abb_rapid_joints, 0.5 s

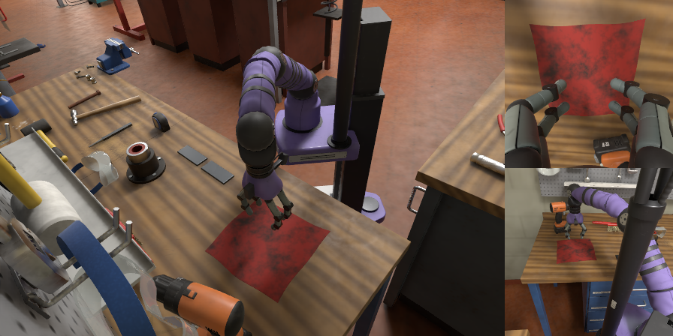R joints -61 49 35 48 -25 89 -54, 219 602 994, 0 0 -100, -77 64 0, 59, tips 18 -38 146, 18 38 147, -18 38 147, -18 -38 147. Torso joints 448. Camera 188 1103 1618, 7 -73 -68, -99 0 -11
MoveAbsJ [-61.5,48.8,34.9,48.1,-25.4,88.9,-53.6], vmax, fine, tool0;
g_MoveTo 59.4;
Set_thumb [18.4,-37.8,146.5];
Set_index [18.4,37.7,146.6];
Set_middle [-18.4,37.7,146.6];
Set_ring [-18.4,-37.7,146.5];
Set_torso [447.8];

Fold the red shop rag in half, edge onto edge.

MoveAbsJ [-60.8,51.2,34.2,47.2,-26.1,87.1,-54.9], vmax, fine, tool0;
g_MoveTo 60.1;
Set_thumb [18.4,-38.8,146.8];
Set_index [18.4,38.5,146.5];
Set_middle [-18.4,38.5,146.5];
Set_ring [-18.4,-38.5,146.5];
